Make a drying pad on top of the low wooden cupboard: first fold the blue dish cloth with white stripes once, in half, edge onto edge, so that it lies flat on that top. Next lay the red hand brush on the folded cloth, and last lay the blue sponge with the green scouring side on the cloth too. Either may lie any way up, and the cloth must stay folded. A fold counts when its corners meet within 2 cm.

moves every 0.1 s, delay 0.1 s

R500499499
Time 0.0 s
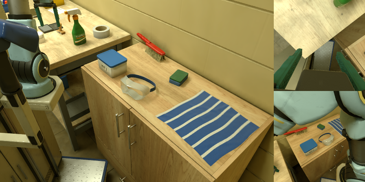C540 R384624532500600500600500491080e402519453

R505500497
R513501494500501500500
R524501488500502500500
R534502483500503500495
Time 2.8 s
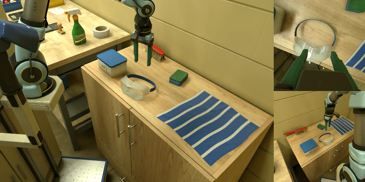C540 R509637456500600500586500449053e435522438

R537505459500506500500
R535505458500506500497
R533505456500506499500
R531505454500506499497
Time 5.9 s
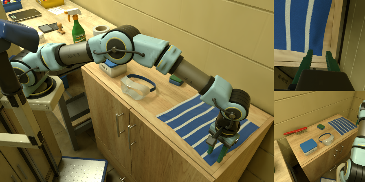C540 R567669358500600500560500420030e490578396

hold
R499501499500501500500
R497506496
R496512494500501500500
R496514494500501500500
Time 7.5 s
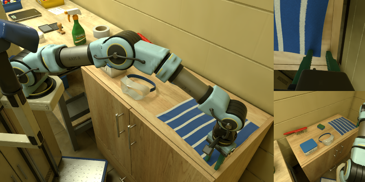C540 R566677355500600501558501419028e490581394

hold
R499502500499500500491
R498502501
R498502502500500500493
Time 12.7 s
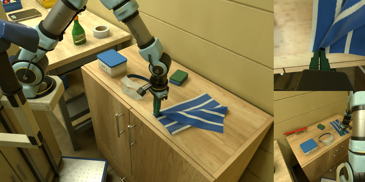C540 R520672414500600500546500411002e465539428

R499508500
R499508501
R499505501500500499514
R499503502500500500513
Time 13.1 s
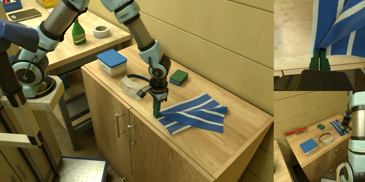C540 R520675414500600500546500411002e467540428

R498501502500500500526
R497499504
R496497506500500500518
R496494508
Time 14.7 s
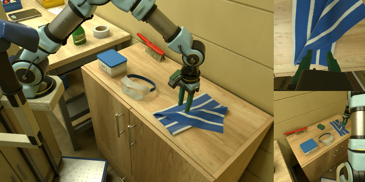C540 R550658406500600500549500413031e473546426

R549504481501499499500
R549508483
R547513483500499498500
R541519486
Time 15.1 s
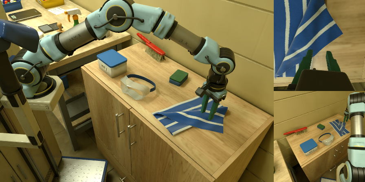C540 R571661398500600501550501413031e487564419

R534522488
R523520493
R514514495
R507506498
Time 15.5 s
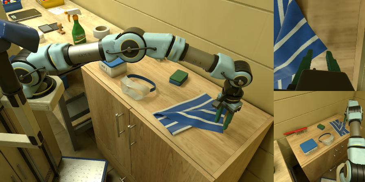C540 R584670394501600501550500414031e496587413

hold
hold
R499499500
hold
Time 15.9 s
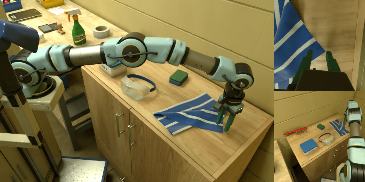C540 R585671394501600501550500414031e497591412

R499500500
R498505499500500501500
R496512498500501501500
R496514498499502501500
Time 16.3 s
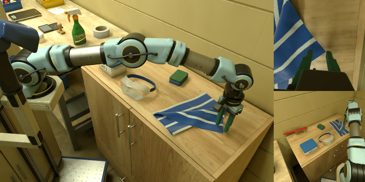C540 R584673393501600500550500413031e497592412

R497512498
R498511499
R498511499500500500497
R498509499500500501509
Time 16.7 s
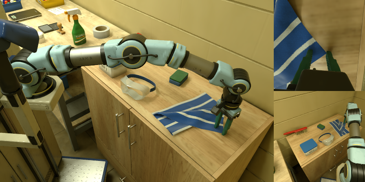C540 R584677393501600500549500413031e498593412

R498507499
R498505499
R498504499500500500490
R498503499500500500490
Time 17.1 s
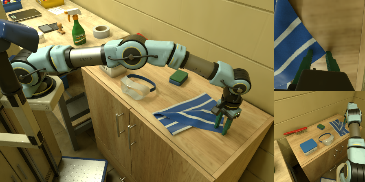C540 R584677393500600500549500413030e498594412

hold
hold
R498502500500500501490
R498502501500500501490
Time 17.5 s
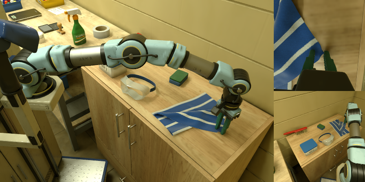C540 R584677393500600500549500413020e497593412

R497503502500500500492
R497503504
R497502504500500500495
R497502504
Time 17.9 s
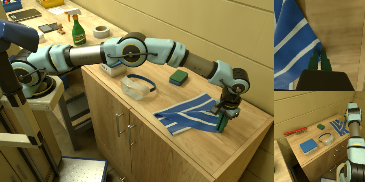C540 R583677394500600500549500413002e497592413

R497503504
hold
R498503503500500501500
hold
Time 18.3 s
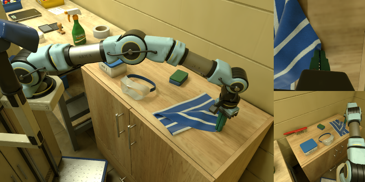C540 R582677394500600500549499413001e497590414

hold
hold
R497495505501502500500
R496486509501504500500
R496474515500506500500
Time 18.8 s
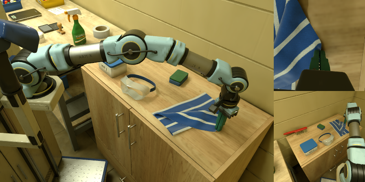C540 R582676395500600500547500412001e497589414

R495466520500509501500
R494463526500512500500
R494464530500515500500
R494469537500516501500
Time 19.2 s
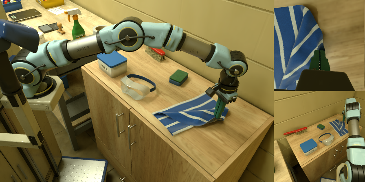C540 R580663404500600500535500406001e494579420

R495478540500517501500
R497493544500517500500
R498507545500516500500
R500519542500515501500
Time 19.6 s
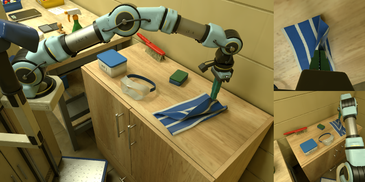C540 R579654421500600500511500401001e491573431

R501525539501513500500
R502528534501511500500
R501527529500508500500
R501522521500505500500
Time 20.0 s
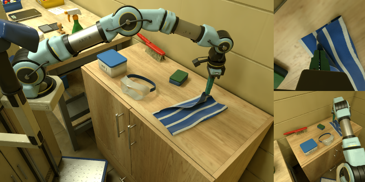C540 R579665438499600500491500400001e492579440

R501513514
R500506507
hold
hold
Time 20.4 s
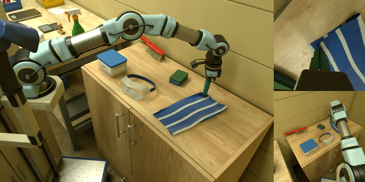C540 R580672445499600500486500401001e493584443

hold
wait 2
R500499499
hold
R499499499
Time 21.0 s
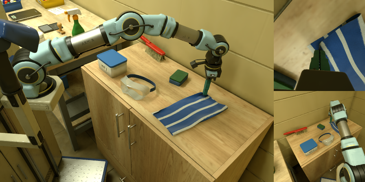C540 R580672445499600500486500401001e493584443

hold
hold
R500504500
R501508500500500499514
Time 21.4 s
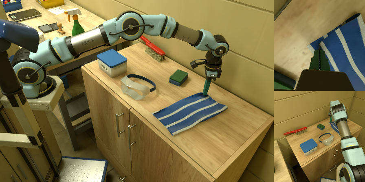C540 R580672445499600500486500401001e493584443

R501509501500501500509
R501506501500500500507
R501503501
R500500502
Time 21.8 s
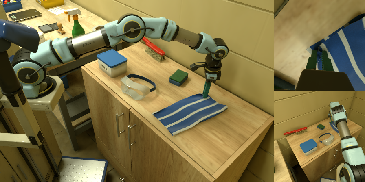C540 R581676445499600500486500401015e494587443

R501499507
R502499512
R503499517
R503496518
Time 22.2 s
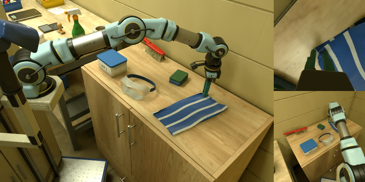C540 R581676449499600500487500401015e494589444

R503487513
R501480505500501500500
R498480496500504500500
R496486489500508500500
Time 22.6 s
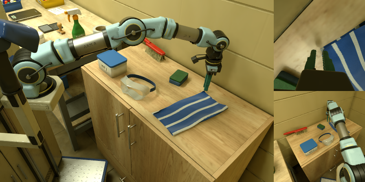C540 R583670453500600500485500401015e494591446

R495493485500509500500
R495499485500509500500
R495501488500507500500
R496501491500505500500
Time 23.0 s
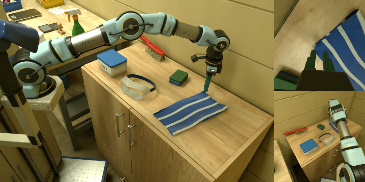C540 R581668448500600500472500404015e493585444

R497500495500503500500
R499498498
hold
hold
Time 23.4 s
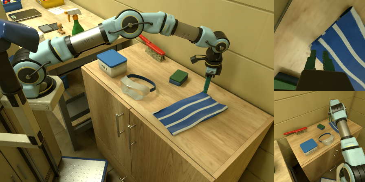C540 R580668446500600500469500405015e492583444

R499501499
R499506499
R499511499
R499513500
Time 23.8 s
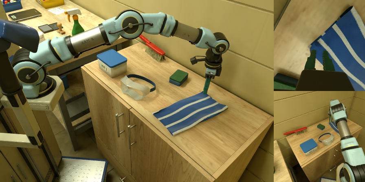C540 R580670446500600500469500405015e493583444

R500512501
R501511503
R501510505
R501508506
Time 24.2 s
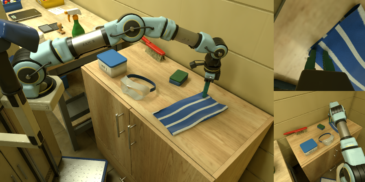C540 R580676447499600500469500405015e494587444

R501508505
hold
R499507502
R499505502
R499504502
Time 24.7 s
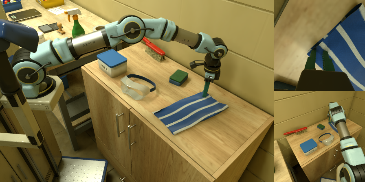C540 R581676448500600500469500405015e494588445

R498503501
hold
hold
R497495500
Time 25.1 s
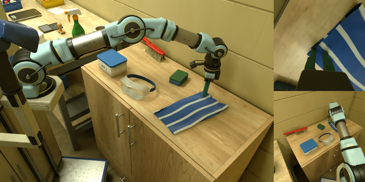C540 R581676448500600500469500405015e494588445

R495486499
R490474494500496500500
R484468489500491500500
R477475485500486500500
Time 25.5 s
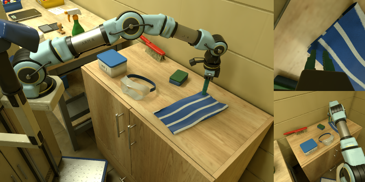C540 R579671447500600500471500404015e492582445

R473488483500483500500
R472496482500482500500
R472500482500482500500
R473501482500482500500
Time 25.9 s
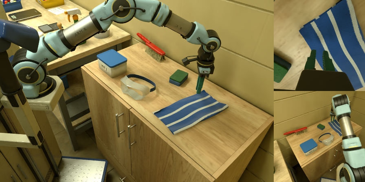C540 R568665440500600501495501400015e485566443

R473501482500482500500
R473501482500482501500
R473500482500482501500
R473500482500482500500
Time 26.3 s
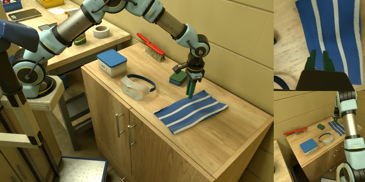C540 R557666433500600501522501402015e479555438

R473501483500482500500
R473501483500482500500
R473501482499482500500
R474501482500482500500
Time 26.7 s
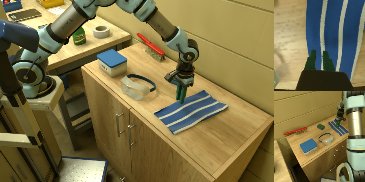C540 R545666425500600501548501412015e474547431

R474502483500482500500
R473502483500483500500
R474503485500484500500
R477507487500486501500
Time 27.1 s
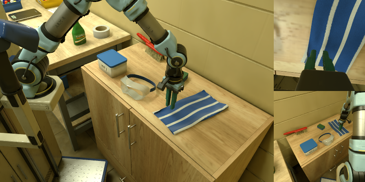C540 R534667418500600500570500428015e468541425

R480512491500488501500
R484516499500493500500
R486516505
R487512508
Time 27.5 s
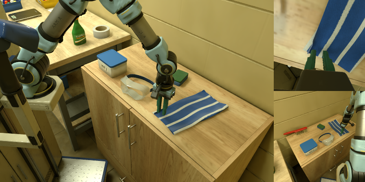C540 R525672414500600500581501441015e467540421

R488505508
R493501505
hold
hold
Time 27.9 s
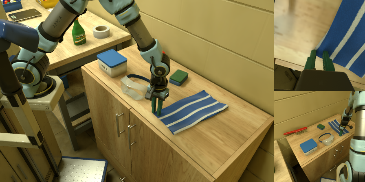C540 R521676417500600500581501441015e467540422

hold
hold
hold
R500500501
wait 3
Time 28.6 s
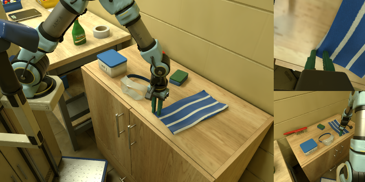C540 R521676418499600500581501441015e467540423

R499500500
R499503500
R500505500
R500505500
R499504500
R499503500
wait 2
R499494501
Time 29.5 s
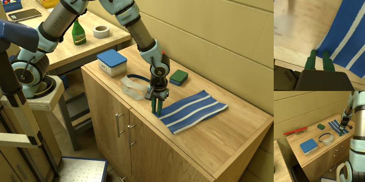C540 R521676417500600500581500441015e467540423

R499485502
R500471504
R500461508500501500505
R500456516500505500500
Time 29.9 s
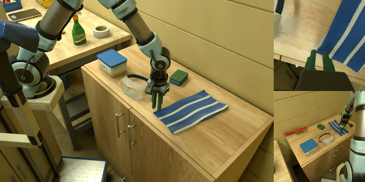C540 R521667419500600500581500441015e463536423

R500457525501509501500
R500466533501513501500
R500476538501516501504
R500487540501518501500
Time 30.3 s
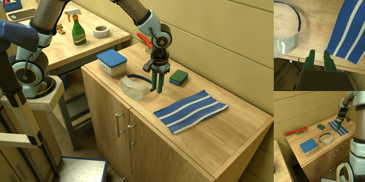C540 R521651431499600501571501429024e453529428

R501494539501518501504
R501498538501518501500
R500500538501518501503
R500500538502518501500
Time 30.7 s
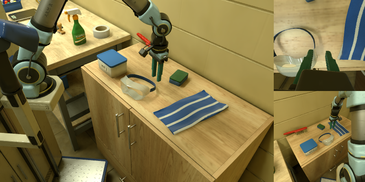C540 R522649448499600503548503413031e451529436

R500499538502518501504
R501499538501518501500
R501500538501517500503
R500500538501517500500
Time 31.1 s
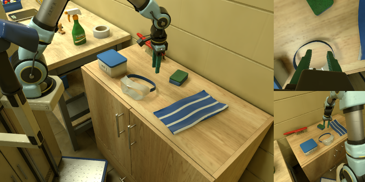C540 R522649465498600505523505403038e452532445

R500499538501518501503
R501499538502518501500
R501499538502518500504
R501499538501518500500
